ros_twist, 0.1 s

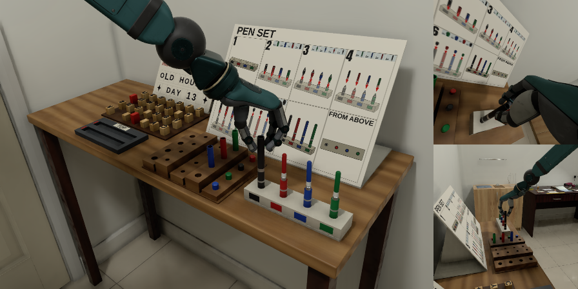R 656 -201 926, 6 -2 -100, 94 -34 6, 14, tips 15 33 125, 23 63 126, 6 62 125. Camera 322 -692 1257, 39 78 -48, 88 -48 -7

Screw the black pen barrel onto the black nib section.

twist: {linear: {x: 0.000, y: 0.000, z: 0.000}, angular: {x: 0.00, y: 0.00, z: 0.00}}
gripper: {position: 0.005}
thumb: {thumb_x: 0.001, thumb_y: 0.021, thumb_z: 0.000}
index: {index_x: 0.000, index_y: -0.027, index_z: 0.002}
middle: {middle_x: 0.000, middle_y: -0.019, middle_z: 0.000}
